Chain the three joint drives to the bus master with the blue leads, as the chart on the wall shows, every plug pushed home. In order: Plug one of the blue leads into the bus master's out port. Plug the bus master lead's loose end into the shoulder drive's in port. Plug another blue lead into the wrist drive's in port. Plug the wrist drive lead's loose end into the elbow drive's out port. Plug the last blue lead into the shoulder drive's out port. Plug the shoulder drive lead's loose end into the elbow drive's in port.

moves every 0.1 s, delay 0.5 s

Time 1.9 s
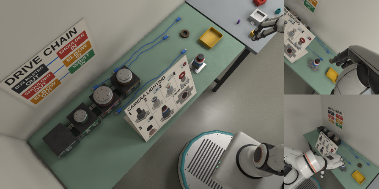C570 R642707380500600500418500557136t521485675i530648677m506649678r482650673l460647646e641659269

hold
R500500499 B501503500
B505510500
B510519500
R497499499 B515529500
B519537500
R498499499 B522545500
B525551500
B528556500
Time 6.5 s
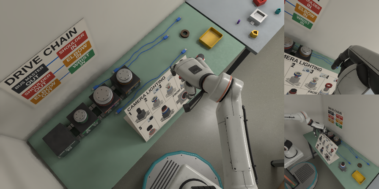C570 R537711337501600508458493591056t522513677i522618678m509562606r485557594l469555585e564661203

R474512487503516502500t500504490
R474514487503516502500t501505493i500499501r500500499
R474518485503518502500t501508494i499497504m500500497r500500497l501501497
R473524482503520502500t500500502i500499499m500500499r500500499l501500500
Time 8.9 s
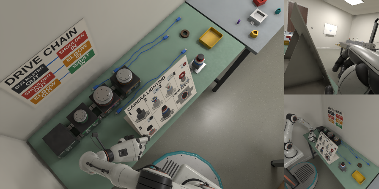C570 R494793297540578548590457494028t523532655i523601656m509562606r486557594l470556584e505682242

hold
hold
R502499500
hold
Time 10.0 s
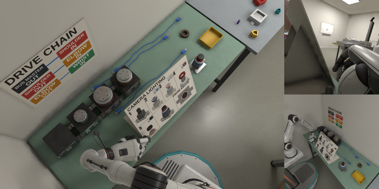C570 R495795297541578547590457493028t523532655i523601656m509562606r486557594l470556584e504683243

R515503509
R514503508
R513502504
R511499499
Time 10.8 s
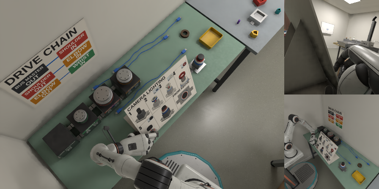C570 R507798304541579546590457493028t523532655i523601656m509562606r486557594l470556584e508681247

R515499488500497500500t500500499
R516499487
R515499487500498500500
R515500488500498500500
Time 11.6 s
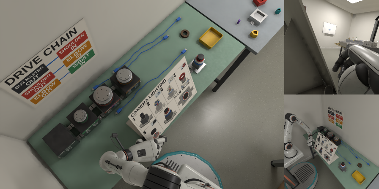C570 R517797296538578549591458497029t524531655i523601656m509562606r486557594l470556584e514675241

R502500498500500500500
R501500500
hold
hold
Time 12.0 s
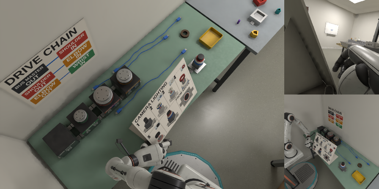C570 R522798292536579550591458500028t523532655i523601656m509562606r486557594l470556584e517673239

R503499498t500500499
R504499495
R496498490
R484497485
R472495476t500500501
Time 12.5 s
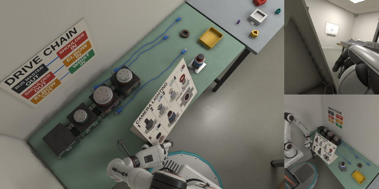C570 R523798291536579550591458500028t523532655i523601656m509562606r486557594l470556584e517673238

R463493472t501505501i501497500
R453493483t501510501i501492500
R448494502499498501500t501514500i501488500
R449495518497492505500i501488500
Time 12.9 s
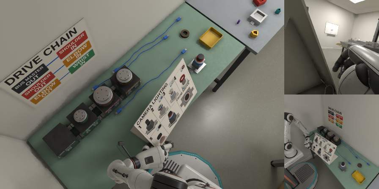C570 R521797288536578550591458500028t523532654i523601656m509562606r486557594l470556584e516673236

R452494527495486509500t500506500i501488500
R456494533494483511500t500504500i501493500
R458496537494482511500t501504500i501495500
R465498545493481511500t500506500i500496500
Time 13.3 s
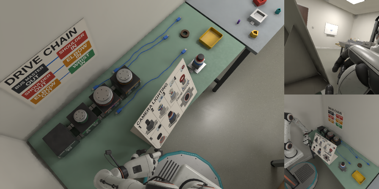C570 R503794280537578550591458500019t524539655i524596657m509562606r486557594l470556584e509677232

R475498550492481510500t501500498i501494497m500500499r500501499l500500499
R482499556492481510500t500499500i500498500m500500501r500501500l500500501
R485502558491481509500t500500499i500499500m500500501l500500501
R491506560491481508500t500508497i501493497m500500498r500500498l501500498
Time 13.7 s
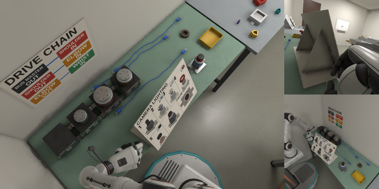C570 R482793292517585549593469521003t524548655i525583657m509562605r486557594l470556584e512675234

R496509558491482508500t500502500i499500500m500501500r500499500l501500500
R501509549494487506500t500502500i500498499m500501500
R503507536498493503500t499499502i499504502m500500502l500500501
R503503519t500500501
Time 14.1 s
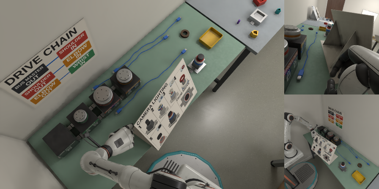C570 R470794313493592540587485548000t525550654i526579656m509561605r486557593l470556585e520672241

R502500507501499501500t500500501
hold
hold
R492504498500497500500t500497500i500503500
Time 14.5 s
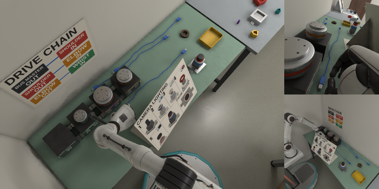C570 R467798335478594525575499566000t525554653i526578656m509562605r486557593l470555585e524672249

R485508496500494500500t500491500i499509500
R484510497501494500500t500486500i498513500
R489510499500496501500t499484500i498516500
R493512500500498501500t499487502i498513500
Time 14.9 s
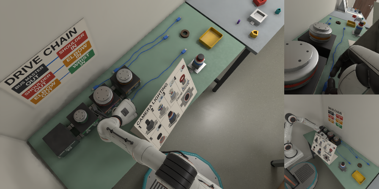C570 R467799338477594525574500568000t524554655i526579657m509561606r486557593l470555584e524672250

R497513501t499491502
R499513500t500496500
R500510500
R501507499
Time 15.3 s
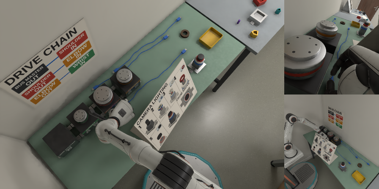C570 R461802337476594524569499573012t524543654i525591657m509561606r486557593l470555584e521674251

R501503499
R503501497499498499500
R505499494498496497500
R507499490496494496500t499500500
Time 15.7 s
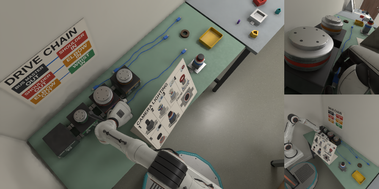C570 R460808337475594523568500573028t523532656i523601657m509561606r486557593l470555584e517677253

R507499487496492495500
R508499487496491494500
R508499486496490494500
R506498487496489495500
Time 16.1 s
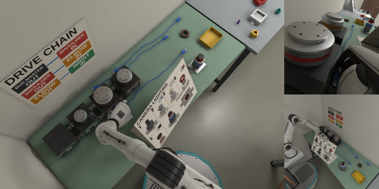C570 R460810336476595522566500575028t524532655i523601656m509561606r486557593l470555584e518677253

R505499486497489495500
R503499486497488496500
R502500485497486496500
R502499485498485496500
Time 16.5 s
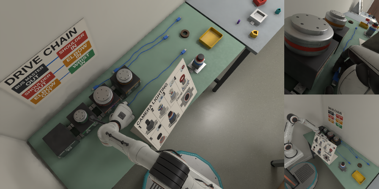C570 R463810330481597514557499582028t523532655i523601657m509561606r486557593l470555584e521674251

R502499483499484496500
R501498482499483496500
R500499483499484496500
R500499490499490498500
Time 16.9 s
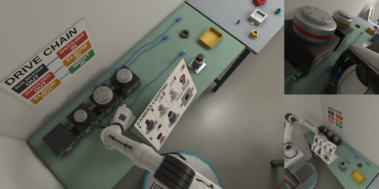C570 R465810324487599506541500591028t523532655i523601657m509561606r486557593l470555584e524671248

hold
hold
hold
R502499505500496497500t500501500i500499500
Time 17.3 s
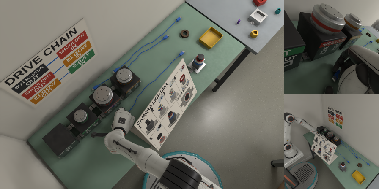C570 R465810317492600502517499599028t523532655i523601657m509561606r486557593l470555584e528669244

R504499509500492493500
R506499511500491492500
R506499510500491493500
R508499510500492493500
